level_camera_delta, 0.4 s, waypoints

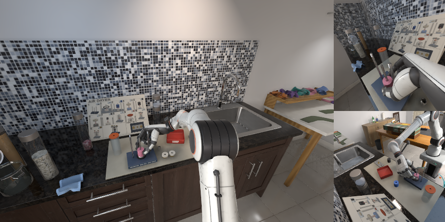R -142 548 590, -48 69 -54, -74 0 67, 22, tips 21 36 177, 22 97 178, 9 61 105, -14 57 93, -30 55 84. Camera 618, 0 46 89, 100 0 0

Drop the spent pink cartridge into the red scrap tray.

R500500500500500500481t501510498i501490498m500500497r500500497l500500498
